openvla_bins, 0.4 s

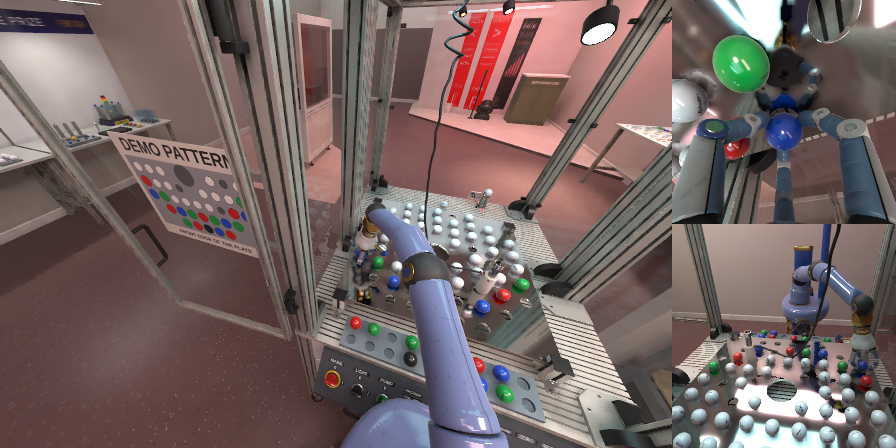R 104 132 945, -13 67 73, -96 8 -25, 38, tips 0 -27 145, 24 13 145, -23 13 146. Base. Head 20 39. Camera 779, 0 -78 -63

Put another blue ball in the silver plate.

128 129 129 128 128 128 42 128 126 129 131 130 130 124 130 130 128 128 128 128 128
